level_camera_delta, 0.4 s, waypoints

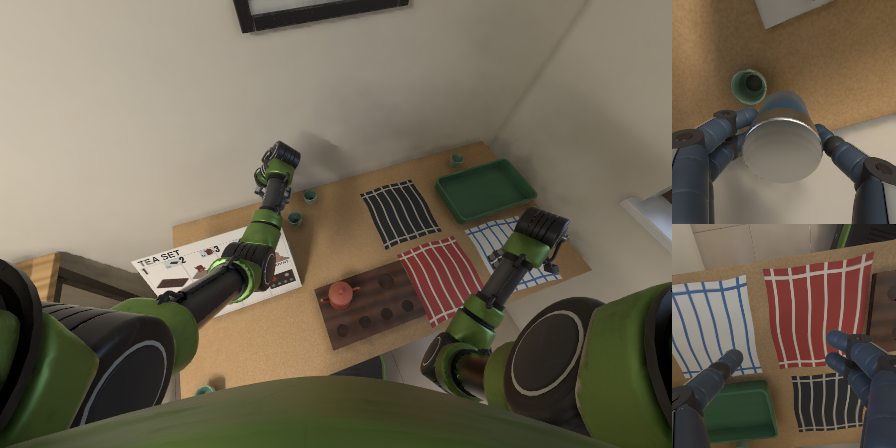R 499 712 281, 0 100 0, -96 0 -28, 77, tips 0 -48 145, 12 47 147, -12 47 147. L -222 801 548, 0 100 1, -100 0 8, 47, tips 0 32 145, 12 -32 146, -12 -31 146. Base. Camera 1715, 0 88 48, 100 0 0

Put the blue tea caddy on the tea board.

R500500500500500500501t500500500i500500500m500500500 L651489469500538500485t500487497i500511498m500510498
